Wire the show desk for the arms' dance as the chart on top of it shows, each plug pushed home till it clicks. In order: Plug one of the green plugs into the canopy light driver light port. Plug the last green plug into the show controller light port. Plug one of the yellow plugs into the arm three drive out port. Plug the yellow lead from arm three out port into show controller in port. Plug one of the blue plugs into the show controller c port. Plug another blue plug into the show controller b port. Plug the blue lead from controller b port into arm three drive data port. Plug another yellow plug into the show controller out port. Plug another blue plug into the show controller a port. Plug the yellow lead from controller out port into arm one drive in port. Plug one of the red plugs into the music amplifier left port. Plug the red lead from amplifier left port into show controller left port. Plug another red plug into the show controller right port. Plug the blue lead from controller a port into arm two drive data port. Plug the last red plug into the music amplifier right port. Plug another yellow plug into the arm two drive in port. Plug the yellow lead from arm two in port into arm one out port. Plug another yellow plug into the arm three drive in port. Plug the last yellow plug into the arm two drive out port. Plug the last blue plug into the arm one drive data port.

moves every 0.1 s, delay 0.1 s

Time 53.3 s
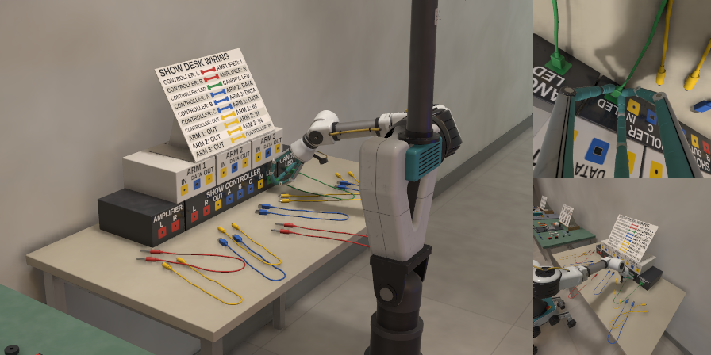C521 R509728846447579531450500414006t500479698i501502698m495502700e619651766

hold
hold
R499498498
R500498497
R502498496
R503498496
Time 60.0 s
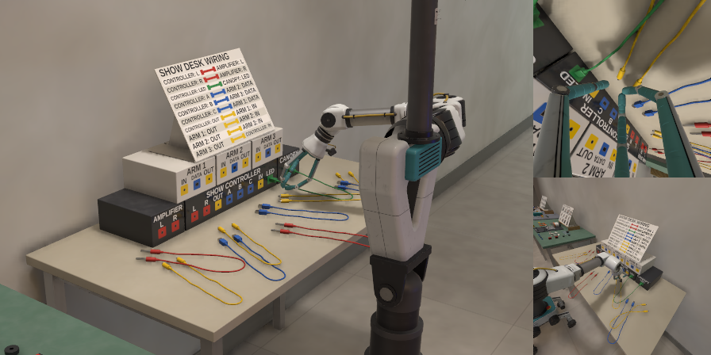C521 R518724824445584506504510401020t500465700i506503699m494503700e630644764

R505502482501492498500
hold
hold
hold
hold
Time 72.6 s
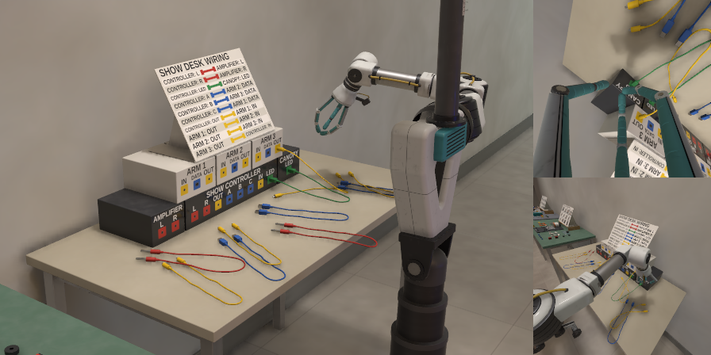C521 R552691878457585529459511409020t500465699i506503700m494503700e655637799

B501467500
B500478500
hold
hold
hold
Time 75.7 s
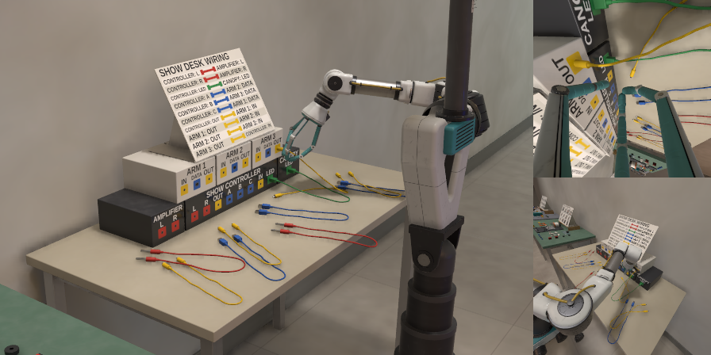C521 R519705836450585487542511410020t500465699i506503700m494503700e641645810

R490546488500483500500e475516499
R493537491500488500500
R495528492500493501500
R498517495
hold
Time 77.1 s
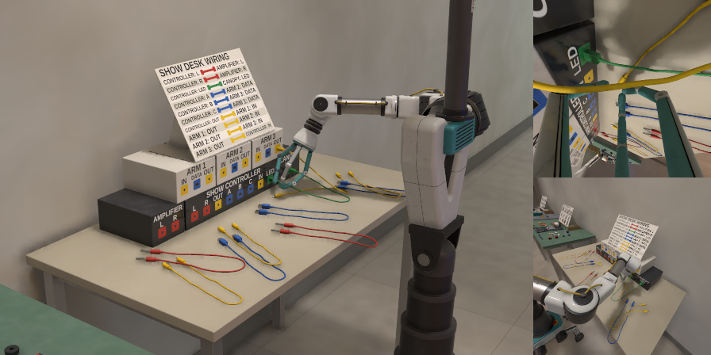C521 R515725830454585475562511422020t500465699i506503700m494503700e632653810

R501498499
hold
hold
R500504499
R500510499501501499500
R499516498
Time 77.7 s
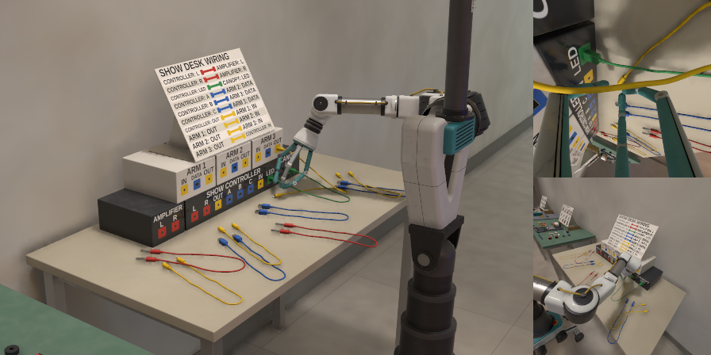C521 R515726830454585474563510423020t500465699i506503700m494503700e631653809

R499519498
R499518498
R500517498
R500513498
R501510499
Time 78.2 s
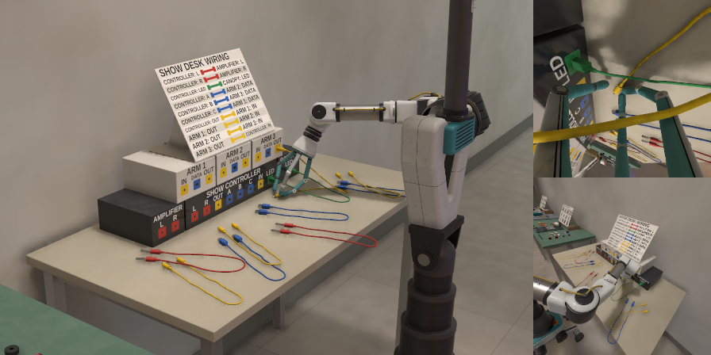C521 R515733830455586475562510422020t500465699i506503700m494503700e630656809

R501506499
Ri504502501
Ri508503503
Ri511503504
Ri512502505
Ri513502505
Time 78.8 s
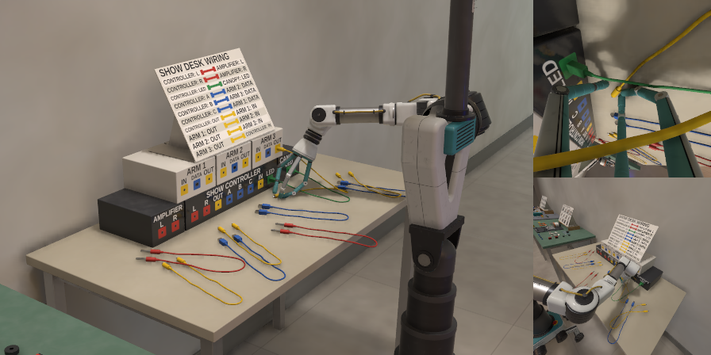C521 R515734830454585475562511422019t500465699i503502698m492504700e630657809

Rt500504500i500499502m506498499
hold
Rt500505500
Rt500505500
Rt500504500
R500504498t500504500
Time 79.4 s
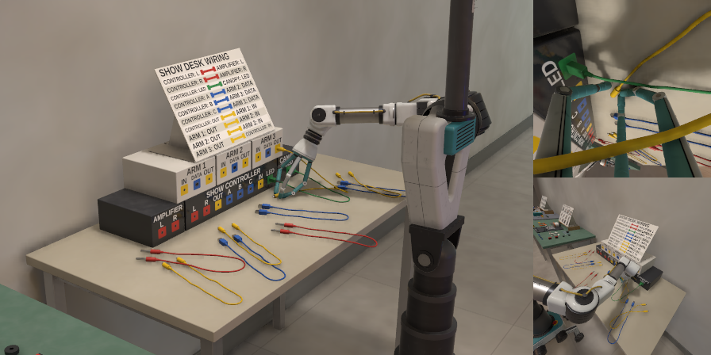C521 R515735831454586475562511422013t500471699i500501698m492503701e630657809

Rt500504500
R500505498t500504500
Rt500504500
Rt500504500m505499498
Rt500505500
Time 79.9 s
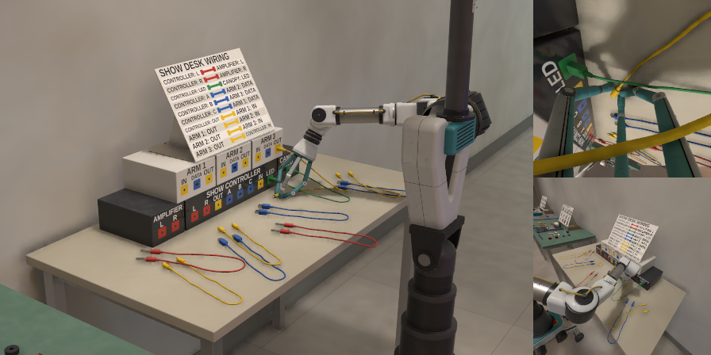C521 R515735831454585475562511422009t500477699i500501698m491503701e630657809

R500505497t500506498i496496498m513495495
Rt500517494i483488490m527487487
Rt500527490i470482482m539480478
R502500496t500528489i468481480m541479476
R503493496
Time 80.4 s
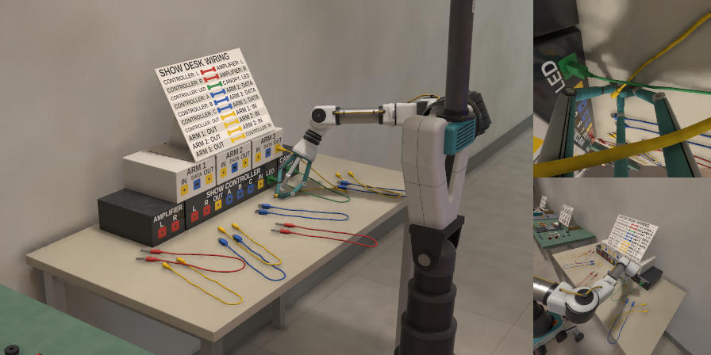C521 R515735830454585475562511422006t500481697i498501697m492500700e630657809

R504488494500502499500
R505483493500505500500
R507483491500510500500t500518494i478485487m533485483
R507486491500515500500t500516495i480486488m531487484
R506489491500520500500e525491500
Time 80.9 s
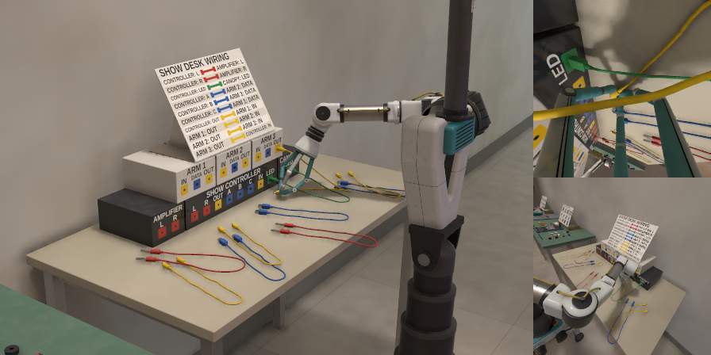C521 R517730829453586479555510417007t500482697i497501697m491500700e636654809

R505491492500523501500
R503492491500523501500i480486489
R502492491500523501500
R500493491500523501500
R498494491500524501500
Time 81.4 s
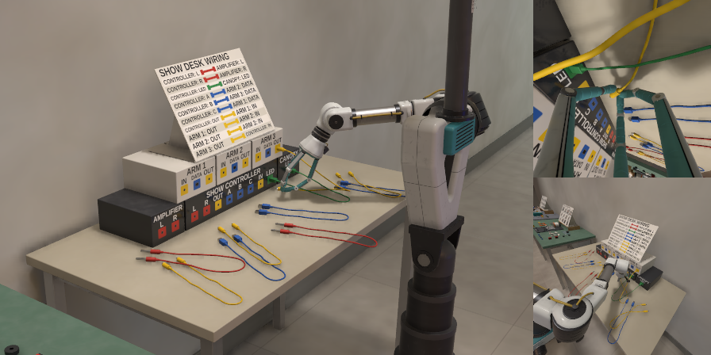C521 R518727827448585496526511404007t500481697i497501697m491500700e644652809

R496496492500524501500
R494498492500524501500
R493499493500524501500
R492499494500524501500
R492499495500524500500
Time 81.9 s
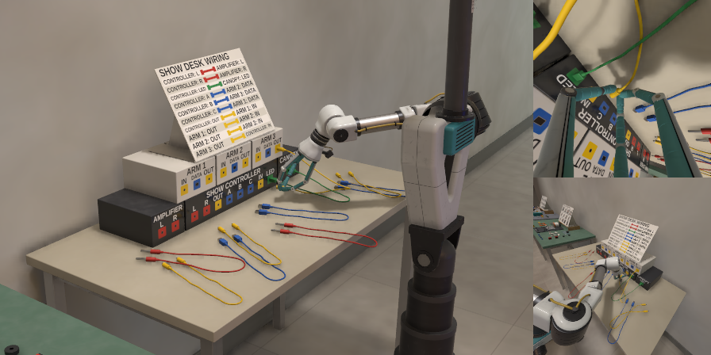C521 R516727826449585514492511401007t500481697i497501697m491500700e644656808

R491499497501524501500
R490499498501524501500
R490500499501524501500
R490500502500521500500
R489502504500515500500
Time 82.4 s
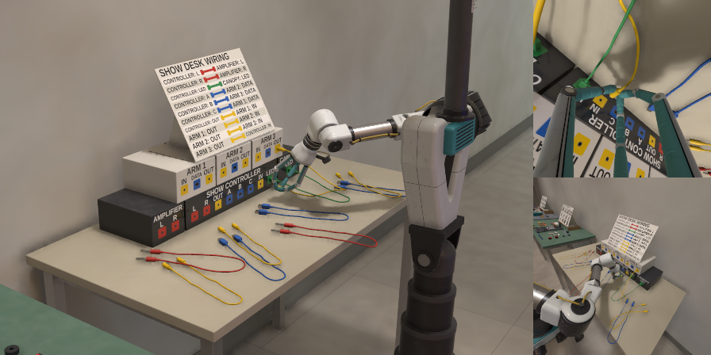C521 R512727826455584529462511408007t500481697i497501697m491500700e638661807

R491501504500509500500
R494500503
R498499501
hold
hold
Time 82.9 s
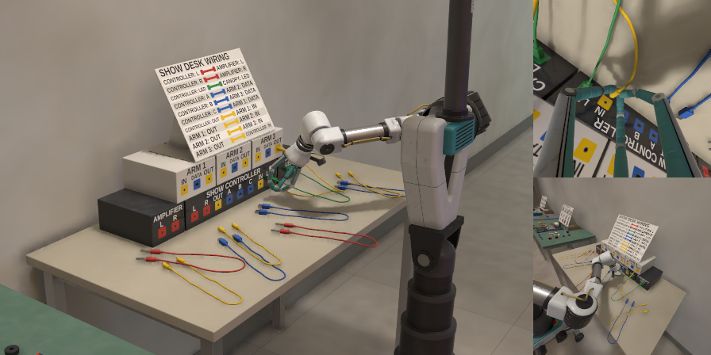C521 R510728828458585533453511413007t500481697i497501697m491500700e632663807

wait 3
R497499501501499500500
R494499503501498500500
R490499505501496500500
R489499506500495500500
R489498507500495500500e493496501
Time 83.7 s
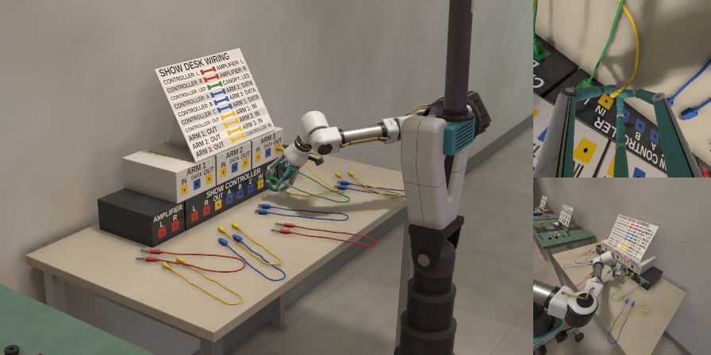C521 R508728830457584533455512411007t500481697i497501697m491500700e630664807

R490499507e493496501
R491499505501498500500
R493499504
R494499502
R495498502
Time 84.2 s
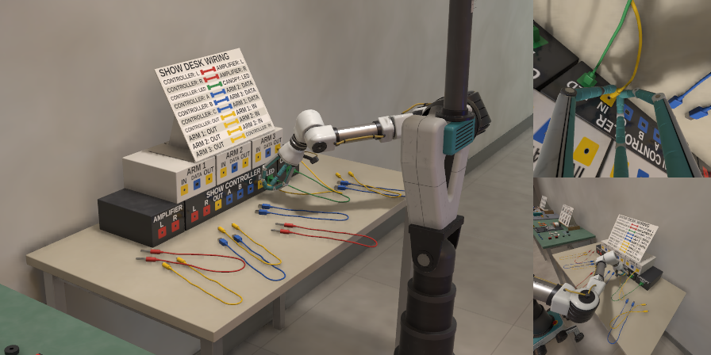C521 R503728833456584531459512410007t500481697i497501697m491500700e627663807

R495499502
R496498502
R496498502
R495498502t500518494i478485487m533485483
R494498503t500521493i475483484m536483480
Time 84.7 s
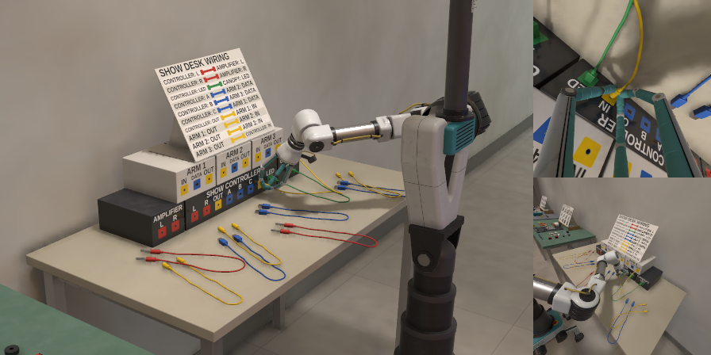C521 R502728834456584531459512410007t500482697i498501697m492501700e625663807

R494498503t500524492i471481482m540481478
R493497504t500525491i470480480m541480476
R492497504
R491497505
R491497505
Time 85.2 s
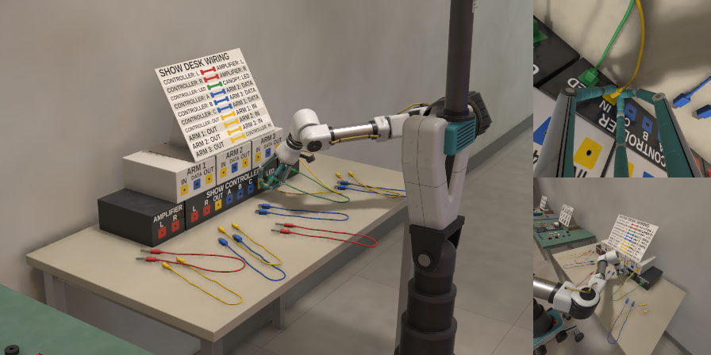C521 R501729834457585531458512410006t500482697i498502697m493501700e624663806

R490496506500499501500t500525491
R491497504
Rm540480476
hold
hold
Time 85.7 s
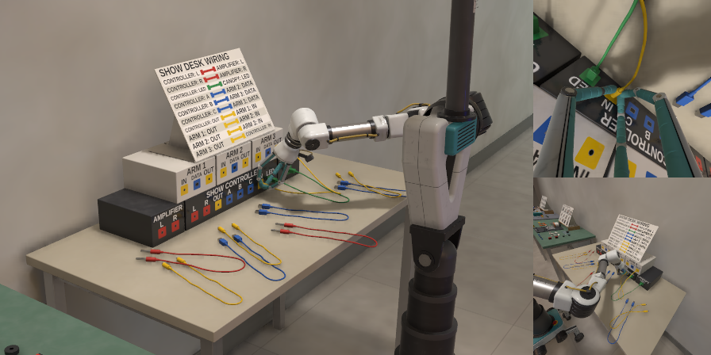C521 R500728835457585531459511410005t500483697i499502697m493501700e622663806

R494498502
R497498500
R499498498
R501498497
R501498497
hold
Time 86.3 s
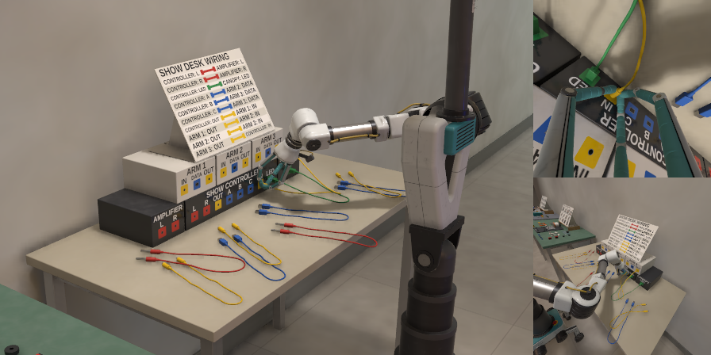C521 R500728835456584531459511410006t500482697i498502697m493501700e624663806

hold
hold
Rt500489500i508502503m502503499
hold
Rt500489500
Rt500488501
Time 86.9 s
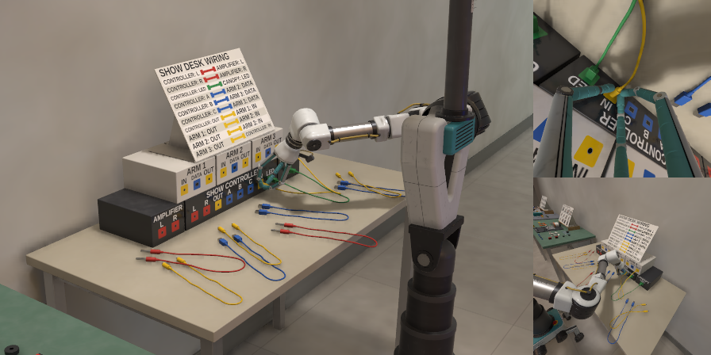C521 R500728834456584531459511409014t500473697i505503699m494503700e624663807

Rt500493502
Rt500497502
hold
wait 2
R504493495
R509487491
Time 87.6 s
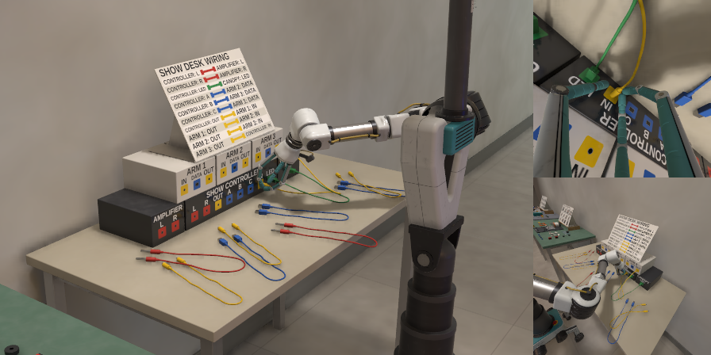C521 R500728834456584531459511409020t500465699i506504700m494503699e624663807

R516477488
R522469489
R530461494499499501500
R537455500499498502500
R543453506498497502500
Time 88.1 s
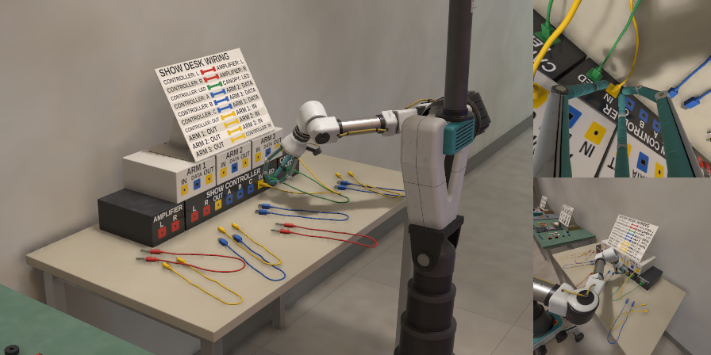C521 R507719831455584531459511409020t500465699i506504700m494503699e631659808

R548454509498496502500
R552463512498496502500
R557474514498496503500
R560493515497496503500
R562508515497496503500
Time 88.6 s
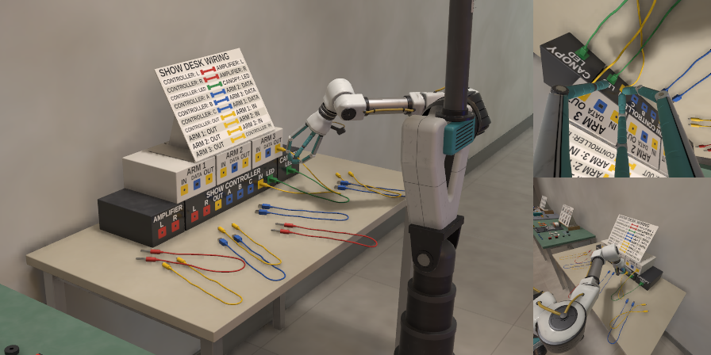C521 R529702836450583526464507407020t500465699i506504700m494503699e658645807

R562520515497496503500
R562524515498496503500
R561524514498497503500
R558525514498497502500
R550525512498498502500
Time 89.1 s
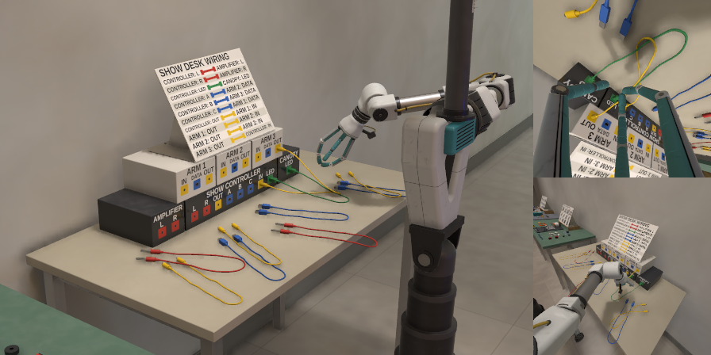C521 R553711843446582520468502405020t500465699i506504700m494503699e680633798

R540526510499498501500
R529523506
R521519504500499500500
R512512501
hold
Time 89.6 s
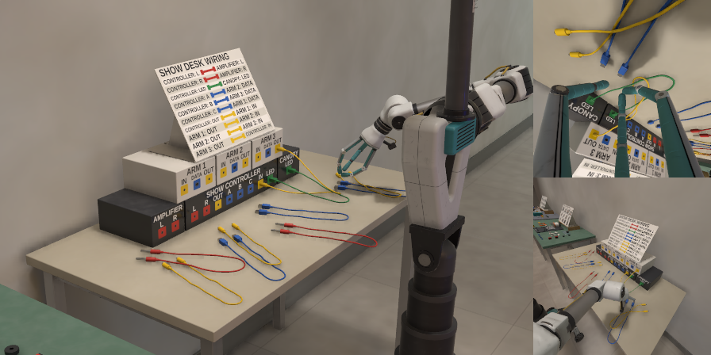C521 R568721847444581518471501404020t500465699i506504700m494503699e685629794

hold
hold
hold
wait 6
R499506499
R499513499500499501500
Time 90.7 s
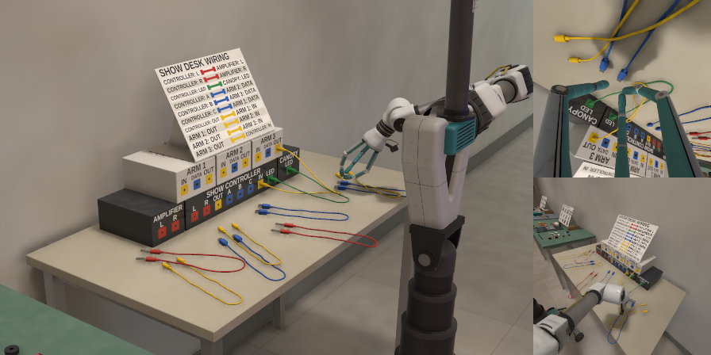C521 R568722847444581518471501404020t500465699i506504700m494503699e685629794

R499521500
R499524500500498501500
R499524500
R499522499500499500500
R500518498
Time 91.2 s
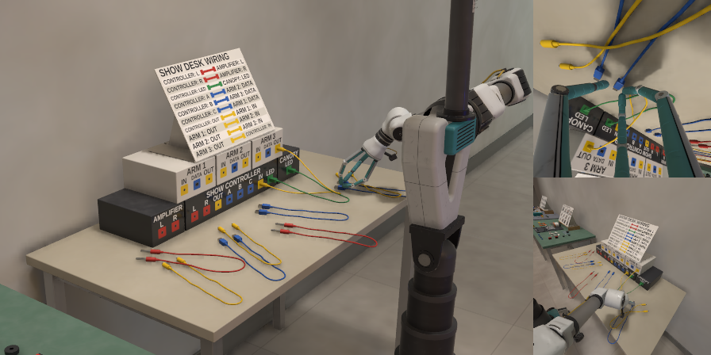C521 R568731847443581516473500404020t500465699i506504700m494503699e683632796

R500512498
R500507498
Ri502500501
Ri505500503
Rt500499501i508500504
Ri511500504
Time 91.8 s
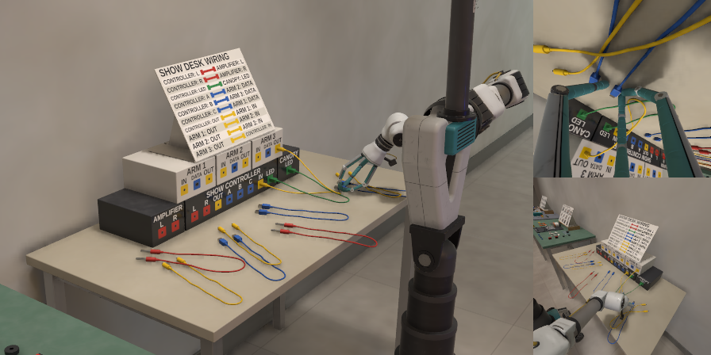C521 R568734847443581516473500404019t500465699i502503698m492504700e682634797

Rt500499502i514500505
Rt500505500i499499501m505498500
Rt500506499
Rt500507499i499499500m505498499
Rt500506500
Rt500505500
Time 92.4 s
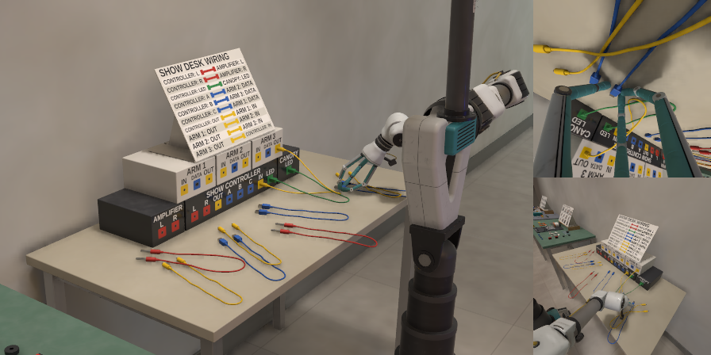C521 R568734848443580517473500404014t500470700i502502699m492503701e682634797

Rt500505500
Rt500506500
hold
Rt500506500
Rt500501500
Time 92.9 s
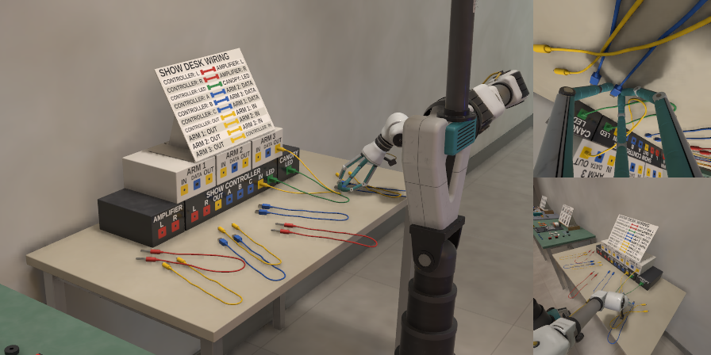C521 R568734848443580517473501404011t500475700i502502699m493503701e682634797

Rt500511497i488492494m517492493
Rt500522492i474484485m530484484
Rt500531488i465479477m540479476
Rt500529489i465479478
R500499497
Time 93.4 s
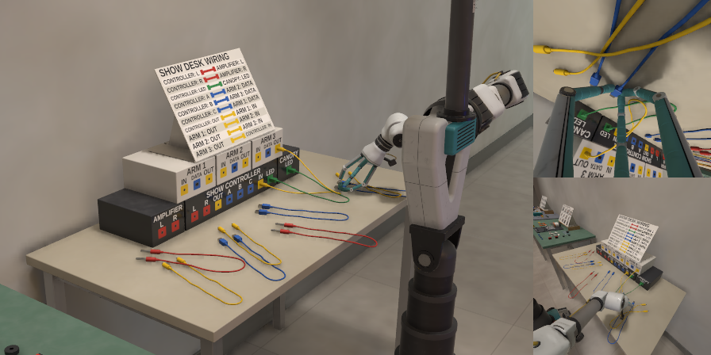C521 R568734848443580517473501404006t500479698i500502698m494502700e682634797

R500494496
R500485496
R500474497t500524492i470481482m535481480
R498463497500501500500t500518495i476484487m529485485
R493456494500503500500
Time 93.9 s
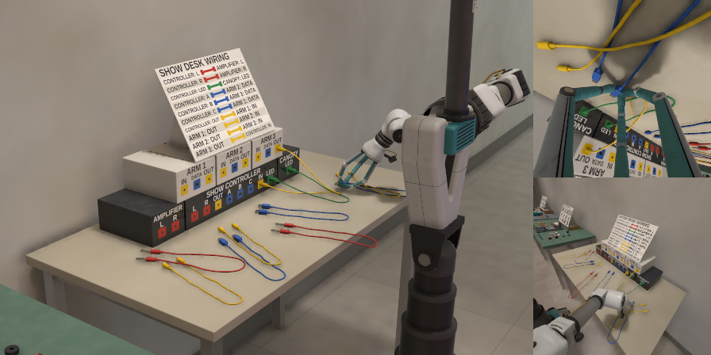C521 R568728847443581516472500404007t500479698i501502698m494502700e683631796

R482455489500504500500
R470460481500504500500t500519494
R458466476500504500500
R450473471500505500500
R447478469500506500500
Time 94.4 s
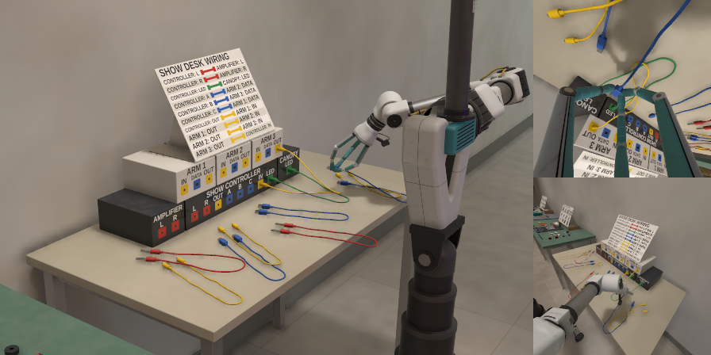C521 R556713841444581519467500406007t500479698i501502698m494502700e681633797

R446481469500506501500e466524518
R445486469500506501500
R445493469500506501500
R445504469500507501500
R447515470501507501500
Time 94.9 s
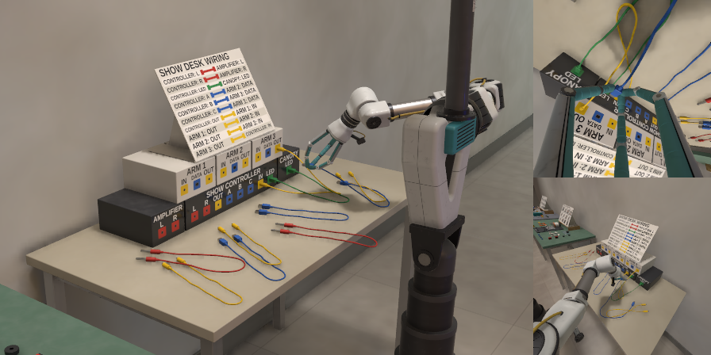C521 R533709829446581524459499409007t500479698i501502698m494502700e664645805

R449524471501506501500
R451529471501506500500e448535506
R454530473500505500500
R456529475500505500500
R460526480500504501500
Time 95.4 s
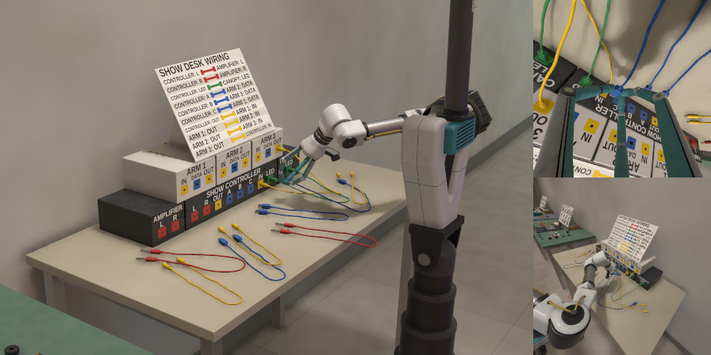C521 R514720818448581528451499413007t500479698i501502698m494502700e642659807

R464522486501503501500
R471516494
R478510501501501500500
R485505504500501500500
hold
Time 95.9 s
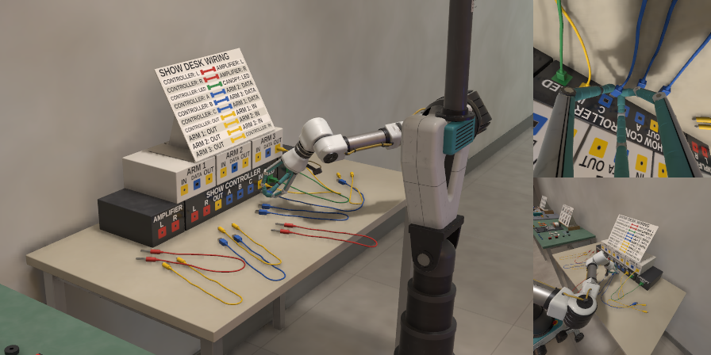C521 R502727816449580530449500414007t500479698i501502698m494502700e629666805

hold
hold
R500498499
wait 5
R501499499
hold
hold
hold
R497498501
R494498503
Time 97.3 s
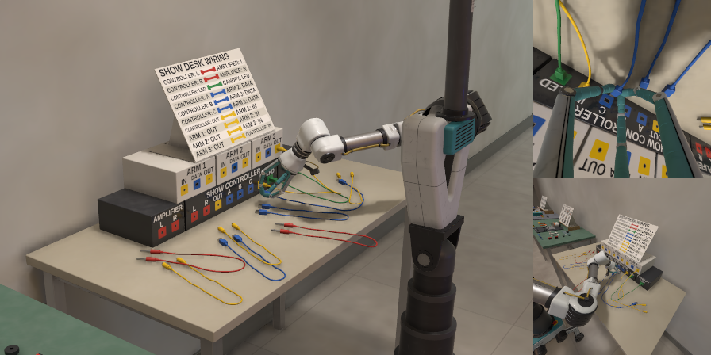C521 R501728816448580530448499414007t500479698i501502698m494502700e629667805

R490498506
R489498507
R488498508
R489498507
R490499506
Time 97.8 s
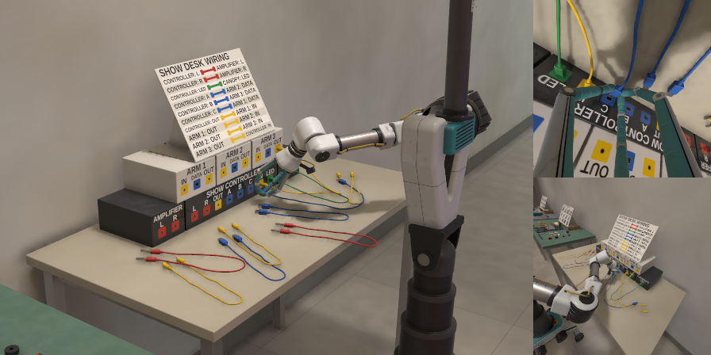C521 R497727819449580530448499414007t500479698i501502698m494502700e625667805

R492499504
R494499503
R495498502
R495498502
R495498502
